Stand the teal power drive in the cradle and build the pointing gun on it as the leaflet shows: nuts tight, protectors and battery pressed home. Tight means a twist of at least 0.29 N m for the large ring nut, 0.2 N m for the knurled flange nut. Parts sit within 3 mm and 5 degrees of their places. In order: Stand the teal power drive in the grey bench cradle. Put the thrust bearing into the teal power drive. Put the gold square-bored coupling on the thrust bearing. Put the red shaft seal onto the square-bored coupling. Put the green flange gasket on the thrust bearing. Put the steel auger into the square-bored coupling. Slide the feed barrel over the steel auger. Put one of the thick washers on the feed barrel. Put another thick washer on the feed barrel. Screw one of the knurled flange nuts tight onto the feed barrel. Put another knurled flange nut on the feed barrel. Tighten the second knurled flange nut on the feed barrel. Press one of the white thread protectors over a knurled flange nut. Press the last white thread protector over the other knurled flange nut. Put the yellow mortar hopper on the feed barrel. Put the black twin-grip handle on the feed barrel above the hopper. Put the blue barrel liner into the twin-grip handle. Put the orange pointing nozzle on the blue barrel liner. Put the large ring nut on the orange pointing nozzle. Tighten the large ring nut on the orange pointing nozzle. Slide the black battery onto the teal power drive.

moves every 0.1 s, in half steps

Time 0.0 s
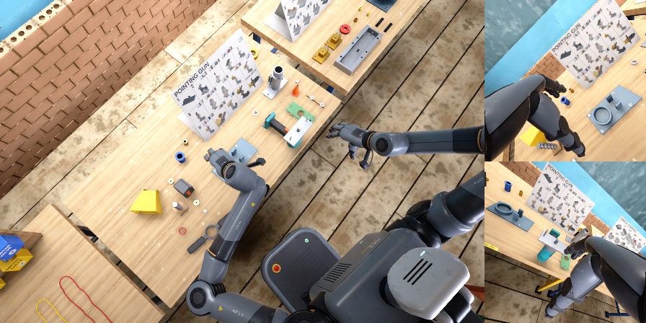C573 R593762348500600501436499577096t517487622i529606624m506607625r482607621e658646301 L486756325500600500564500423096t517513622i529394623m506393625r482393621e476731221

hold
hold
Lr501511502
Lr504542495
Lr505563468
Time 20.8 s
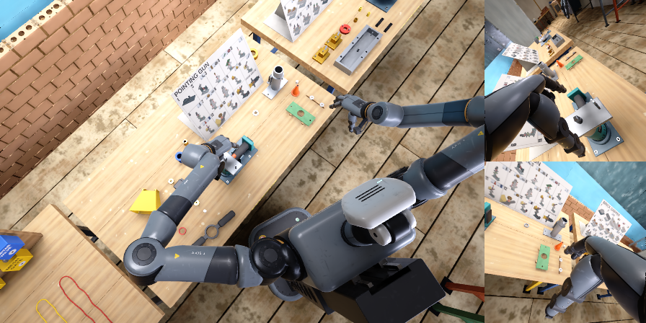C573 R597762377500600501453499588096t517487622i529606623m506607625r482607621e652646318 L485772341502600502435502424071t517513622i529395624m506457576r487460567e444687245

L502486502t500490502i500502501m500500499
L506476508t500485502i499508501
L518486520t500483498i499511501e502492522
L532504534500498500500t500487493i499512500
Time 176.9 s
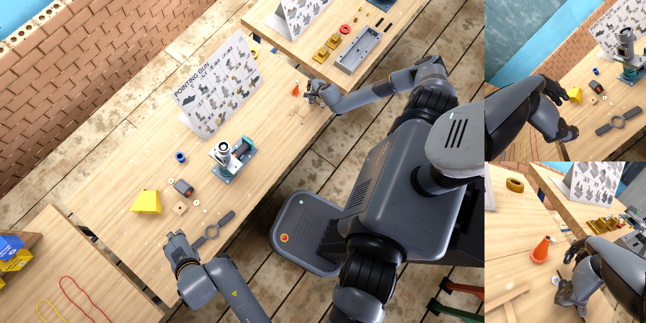C573 R580818430487599498508503600018t518522608i526570609m506544575r487540567e651711391 L461726254500600500567500426054t517488623i527418625m506418625r487459567e542699177

hold
R500500500498494500500t500501500i500499500
R500502500498488500500t500502499i500497499m500500499r500500499
R500502500500484500500t500502500i500498500m500501500r500500501
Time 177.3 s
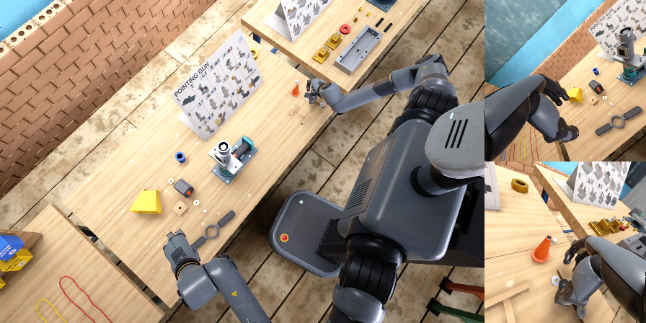C573 R580819430488599497502503600017t518523607i526569609m506544575r487540566e651710391 L461726254500600500567500426054t517488623i527418625m506418625r487459567e542699177

R500502498500480502500t500502499i500498499m500500499r500500499
R500502498500478502500t500500501i500500501m500500501r500500501
R500502500500478500500
R498502500500478500500i500501500e500486510
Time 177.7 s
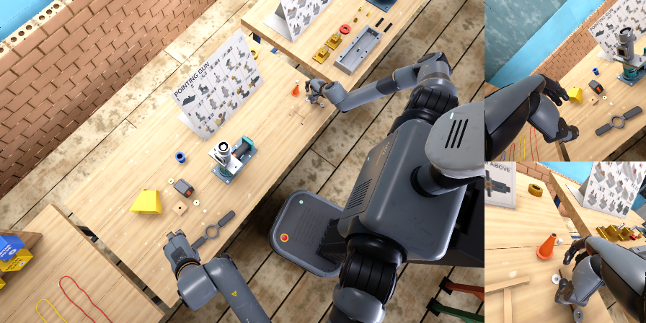C573 R580819430488599495485503599016t517524608i526568609m506544575r487540567e653708392 L462726254500600500567500426054t517488623i527418625m506418625r487459567e542699177

R498502500500478500500
R498502500500478500500
R500502500498478500500t500500499
R500502500498476500500
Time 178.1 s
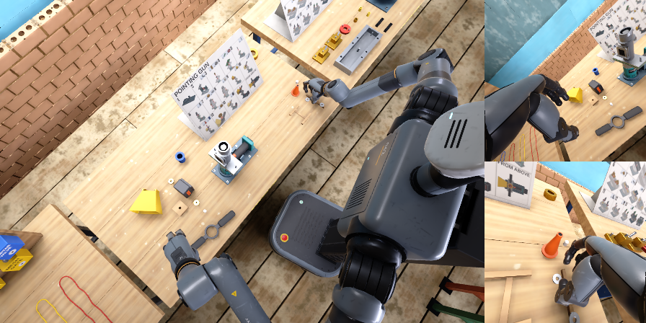C573 R580820430489599492469504595016t518524608i526569609m506544575r487540567e653706393 L461726254500600500567500426054t517488623i527418625m506418625r487459567e542699177

R500502500500476502500
R500502500500478500500
R500502500500480500500
R498502502500482502500
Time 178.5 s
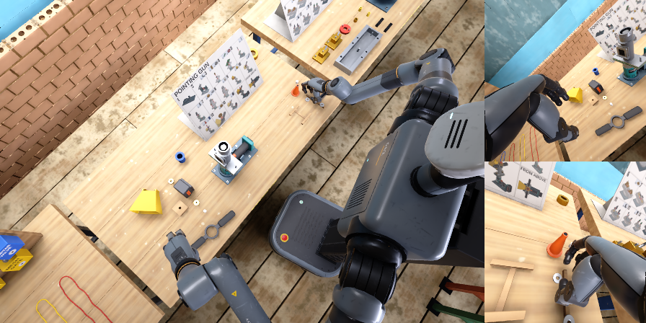C573 R580820430490599491453503588016t518524607i526569609m506544575r487540567e653706393 L461726254500600500567500426054t517488623i527418625m506418625r487459567e542699177

R500506500498484500500
R500512500500490500500
R500516500
R502514498
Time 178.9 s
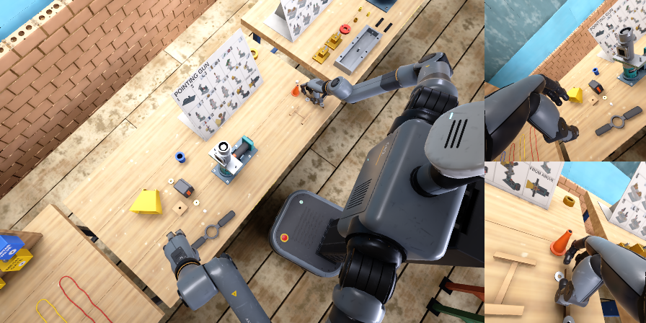C573 R580823430491599490448504585016t518524607i526569609m506544575r487540567e653708391 L461726254500600500567500426054t517488623i527418625m506418625r487459567e542699177

hold
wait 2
R500502500
R500506500500498500500
R498508500500496500500
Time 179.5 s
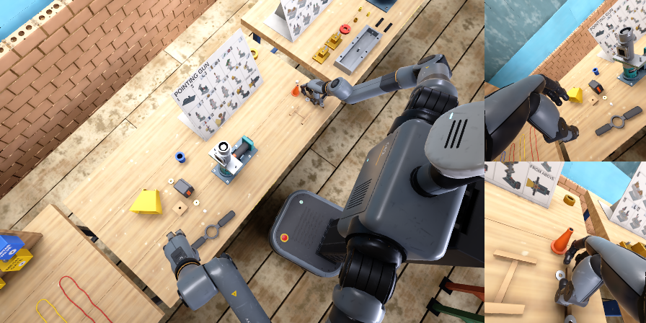C573 R580824430491599490447503585016t518524607i526569609m506544575r487540567e653710390 L461726254500600500567500426054t517488623i527418625m506418625r487459567e542699177

R498508500
R500510500
R500510500
R500510500
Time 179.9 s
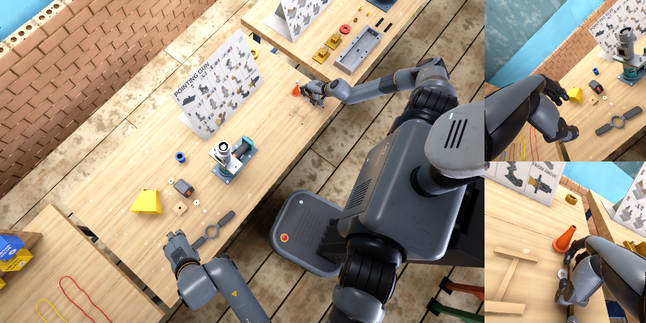C573 R580826430491599490446504584016t518524607i526569609m506544575r487540567e652712389 L461726254500600500567500426054t517488623i527418625m506418625r487459567e542699177

R500510500
R500510498
R502510500
R502508500
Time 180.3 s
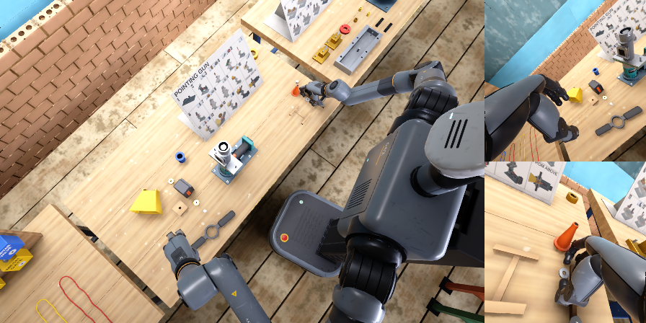C573 R580828430490599490446503584016t518524607i526568608m506544575r487540567e652714388 L461726254500600500567500426054t517488623i527418625m506418625r487459567e542699177

R500500500i500500501
Rt500500501
R500500500i500500501
hold
